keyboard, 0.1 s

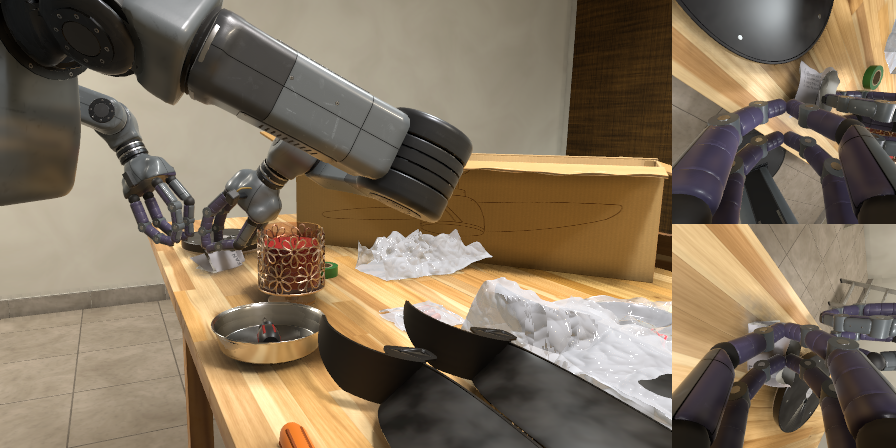R -238 239 1089, -63 74 25, -67 -68 31, 0, tips 22 -6 176, 22 7 177, -22 9 178, -22 -7 177. L -328 231 1127, 49 86 -15, 80 -51 -32, 0, tips 22 10 175, 22 -6 176, -22 -8 175, -22 8 176. Camera 296, 0 18 98, 100 0 0

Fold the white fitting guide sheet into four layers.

R> d1 r1 s1 i1 q1 j1
